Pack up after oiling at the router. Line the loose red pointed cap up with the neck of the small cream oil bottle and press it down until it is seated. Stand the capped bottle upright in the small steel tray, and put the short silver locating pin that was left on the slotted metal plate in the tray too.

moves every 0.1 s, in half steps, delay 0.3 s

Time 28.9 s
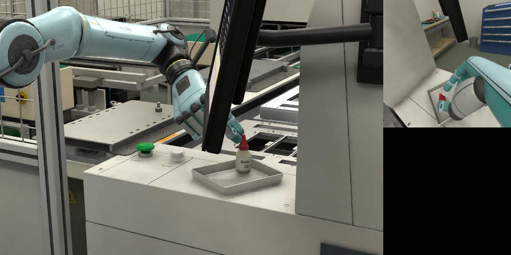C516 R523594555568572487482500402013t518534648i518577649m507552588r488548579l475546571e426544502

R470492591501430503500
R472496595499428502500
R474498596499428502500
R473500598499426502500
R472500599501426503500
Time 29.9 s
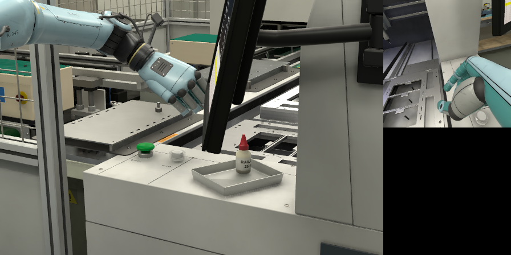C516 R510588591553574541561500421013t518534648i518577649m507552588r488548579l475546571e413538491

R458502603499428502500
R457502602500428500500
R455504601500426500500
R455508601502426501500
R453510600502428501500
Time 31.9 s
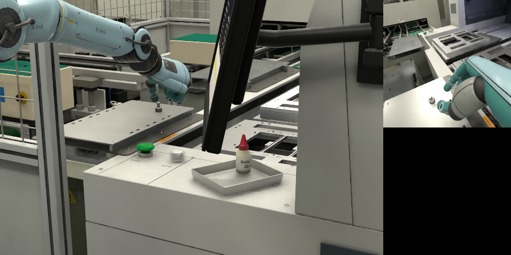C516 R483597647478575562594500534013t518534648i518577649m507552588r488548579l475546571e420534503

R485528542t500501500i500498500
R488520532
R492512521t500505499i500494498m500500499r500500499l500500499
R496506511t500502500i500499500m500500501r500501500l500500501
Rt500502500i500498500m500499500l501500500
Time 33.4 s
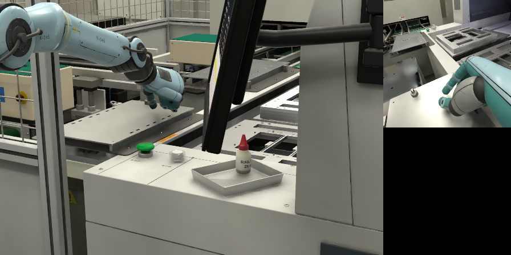C516 R480604657478575562594500534000t518543648i519567650m508551589r488548579l475546571e421539512

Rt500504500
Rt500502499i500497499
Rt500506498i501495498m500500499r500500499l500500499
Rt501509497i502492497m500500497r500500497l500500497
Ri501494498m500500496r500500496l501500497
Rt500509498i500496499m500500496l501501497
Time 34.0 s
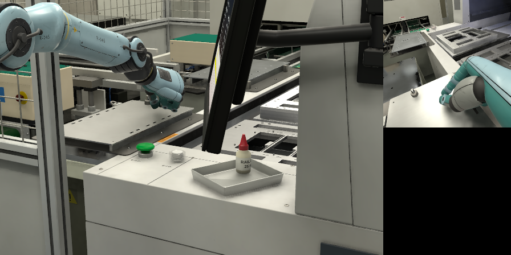C516 R480604657478575562594500534000t518546648i520561649m508551589r488548579l475546571e421539512

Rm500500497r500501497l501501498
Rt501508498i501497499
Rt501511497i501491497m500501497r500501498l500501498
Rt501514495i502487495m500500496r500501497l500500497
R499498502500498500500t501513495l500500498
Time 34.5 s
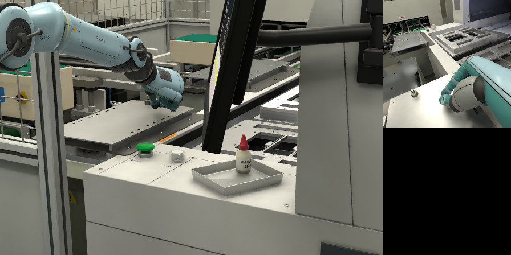C516 R480604657478575562594500534000t517547648i520560649m508552584r488548574l475547567e421539512

R498496511500494500500t501506497i501494497m500499501r500499500l501500500
R499492522500486500500t501494499i499510501m500500506r500500502l501499504
R498488536500478500500t501487500i499513500m500500508r500500502l500499505
R496486546500472500500t500486501i498514500m500501506r500500502l500500504
R490486561500464500500t500491501m500500503r500500502l500500502
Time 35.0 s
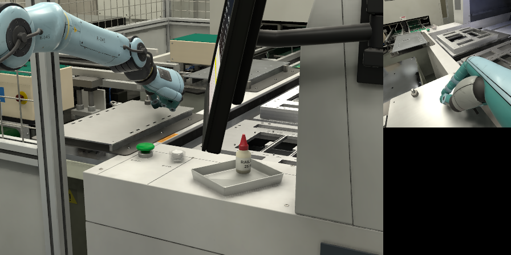C516 R479604658477575562594500535000t517549648i520561649m508551580r488549571l475548564e421539512

R482490571500460500500r500500502l500500502
R475498574502462501500r500500502
R471504566502468501500r500500502
R470508555502476501500r500500502
R474512540502484501500t500502500i500499500r500499502
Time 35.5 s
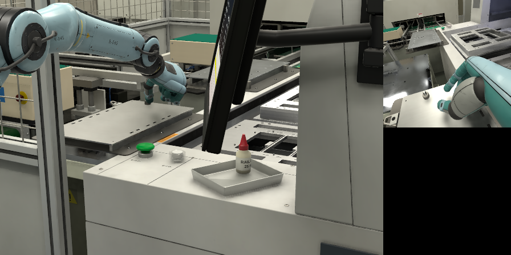C516 R478602667466576555586500552011t518535648i518576649m508552588r488549575l474547570e426543520

R481512528t500504499i500497499
R487510518t500508498i501493498m500500497r500500499l501500498
R492504509t500501500i500499500m499500500r500500501l501500500
Rt500503500i500498500m500500499r499500500l500500499
Rt501505499i501495499m500500497r500500497l500500497
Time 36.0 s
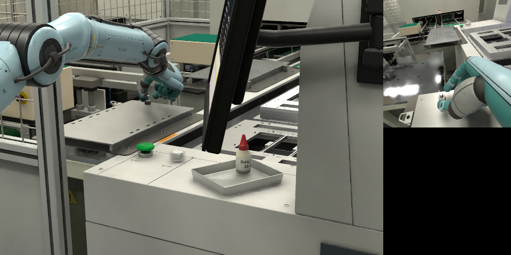C516 R472603677457576549576500565009t518536648i518575649m508552588r489548578l474547571e430550529

Rt500498501i500502501m500500501r500500501l500500501
Rt500500501i500500501
Rt499501501i499500501
Rt500504500i500496500
Rt500505500i501496500
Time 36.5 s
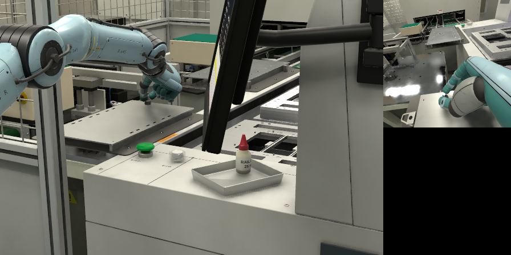C516 R471604679457575550576500565001t519542647i519570648m508551585r488548576l475547569e430551529

Rt500504500i501496500
Rt500504500i501496500
Rt500502499i500498499
Rt500506498i500494498m500500498r500500498l500500498
Rt501511496i501490496m500500496r500500496l501500497
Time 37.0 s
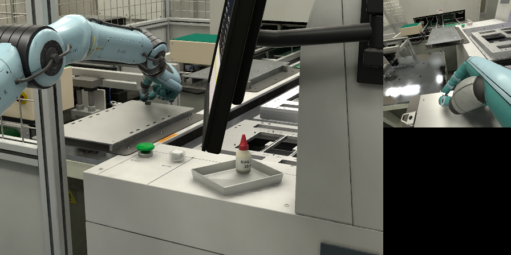C516 R471604679457575550576500565000t518544648i519568649m507551588r488548579l475547571e430551529

Rt501511496i502489496
Rt501512496i502489496m500500496r500500496l501501497
Rm500500496r500500497l501500497
Rm500500496r500500497l500500497
Rm500500496r500500497l500500497
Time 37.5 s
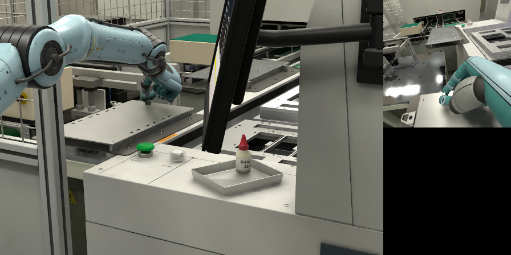C516 R471604679457575550576500565000t518546648i519566649m507552585r488548576l475547568e430551529

hold
Rm500500496r500501497l500501497
R500498500
R499486497
R501472491m500501498r499501498l500501499
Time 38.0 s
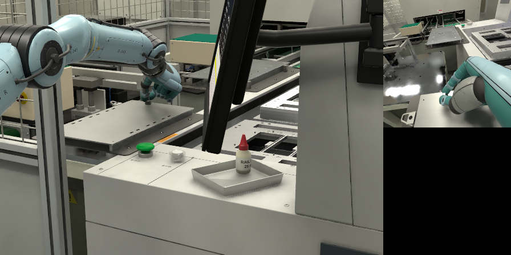C516 R471604679457575550576500565000t518546648i519566649m508552579r489547571l475548564e430551529

R504452477500504500500
R508440458498510499500
R514432429497516498500m500501499r500502499l500501499
R516430401498522496500e466434411
R520438375496528495500e458430390
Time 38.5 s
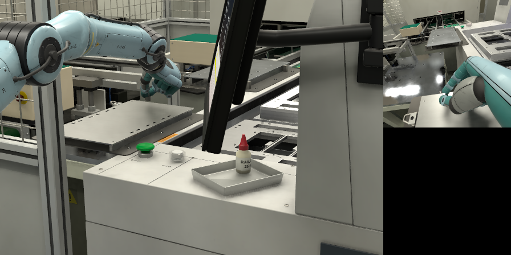C516 R472600677457575550576500565000t518546648i519566649m508553575r488549568l474549561e429549528

R519448361497532498500
R517458352497534498500
R513468350497536498500
R508476347497540498500
R505484345498542499500
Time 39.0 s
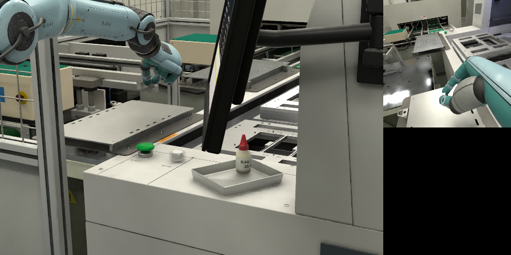C516 R475588656468577555586500551000t518546648i519566649m508554575r488551567l474550560e423537511

R497490343500544500500
R492496343502546501500
R485504343503550502500
R481512343506554501500
R477518345509556501500
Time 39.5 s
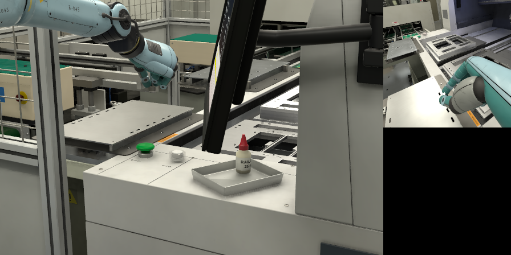C516 R477583626484576562597500525000t518546648i519566649m508554575r488551567l474550560e411527486

R473522348510558499500
R475528349511562497500
R477532350511566497500
R489534352509568496500
R505534357507568495500
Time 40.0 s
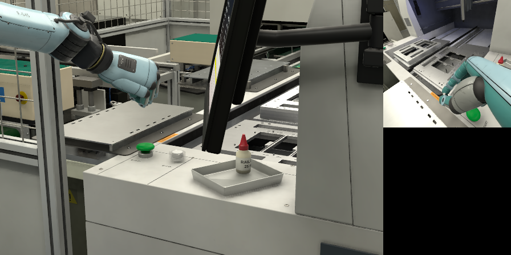C516 R474586596507572569599500489000t518546648i519566649m508554574r488551567l474550560e398530460

R530532365504566498500
R558530374501562498500
R585524387496556502500
R603520400493550505500
R619518412490544508500e506496550
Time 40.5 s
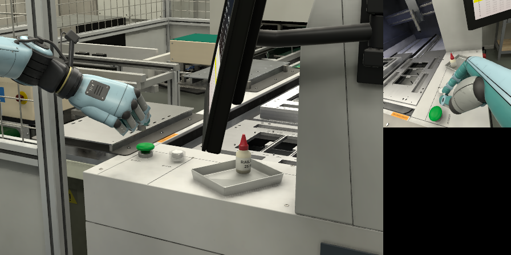C516 R476592567539567563585500447000t518546648i519566649m508554574r488551567l474550560e392538443

R624516422489540507500
R622520435490534508500
R612524447490528508500
R592530461493520508500
R568536475494514506500
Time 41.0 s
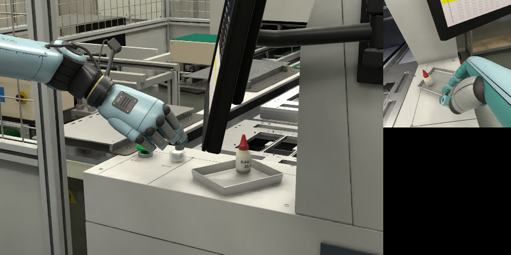C516 R497596548553571546565501424000t518546648i519566649m508554574r488551567l474550560e392538448

R542542488
R522544494
R508540498
R503532499
R500524500
